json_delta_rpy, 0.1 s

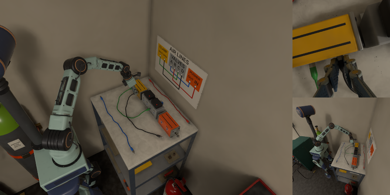R 607 328 926, 31 0 -95, 1 -100 0, 13. Base. Camera 132 -599 1947, 37 59 -72, 86 -51 2

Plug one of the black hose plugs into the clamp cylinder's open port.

{"arm": {"grip": 0.00}}
